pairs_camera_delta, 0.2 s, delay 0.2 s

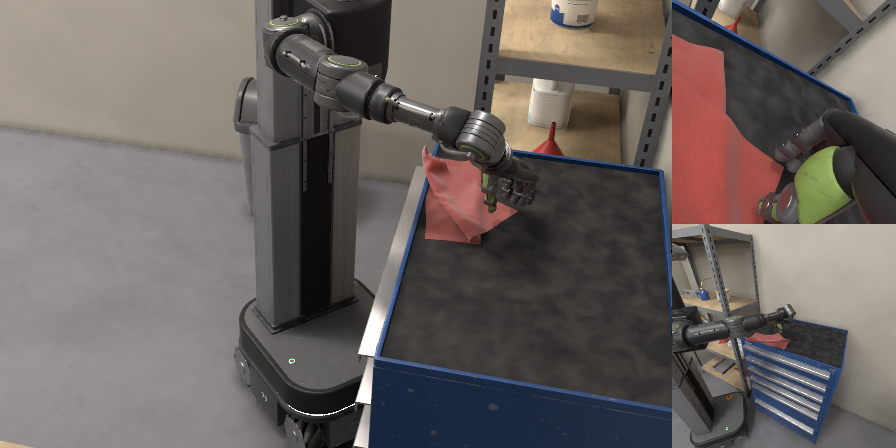R 307 -45 1756, -2 81 58, 75 -37 55, 36, tips 16 24 113, 25 76 114, 6 76 114, -11 77 111, -27 75 99. Camera 1976, 2 -81 -58

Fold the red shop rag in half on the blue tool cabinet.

position x=-1 y=+17 z=+12 rotation rx=+0.0 ry=-0.1 rz=-0.1 grip=-1 thumb thumb_x=+0 thumb_y=+0 thumb_z=-1 index index_x=+0 index_y=+0 index_z=+0 middle middle_x=+0 middle_y=+0 middle_z=+0 ring ring_x=+0 ring_y=+0 ring_z=+0 little little_x=+0 little_y=+3 little_z=-1
